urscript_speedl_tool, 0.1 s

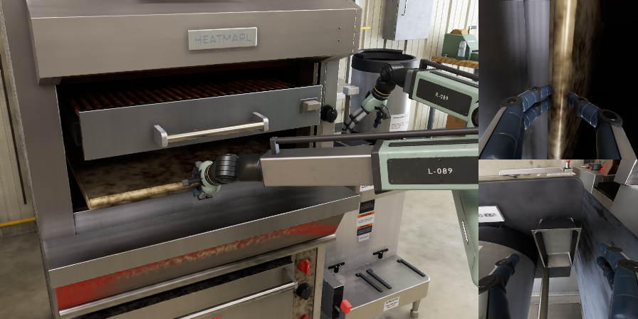R 447 491 1630, -22 88 42, -89 0 -46, 120, tips 0 -69 146, 12 68 147, -12 68 147. L -121 549 1250, -39 50 77, -23 -87 45, 20, tips 0 20 146, 12 -16 148, -12 -16 148. Camera 1471, 0 36 93, 100 0 0

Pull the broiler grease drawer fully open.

speedl(in_tool([-0.002, -0.001, 0.003, 0.00, 0.00, 0.00]), a=5) # right
rq_move(12) # right
set_thumb([0.000, 0.000, 0.000]) # right
set_index([0.000, 0.000, 0.000]) # right
set_middle([0.000, 0.000, 0.000]) # right
speedl(in_tool([-0.008, -0.047, -0.073, 0.00, 0.00, 0.00]), a=5) # left
rq_move(245) # left
set_thumb([0.000, -0.032, -0.007]) # left
set_index([0.000, 0.000, 0.000]) # left
set_middle([0.000, 0.000, 0.000]) # left
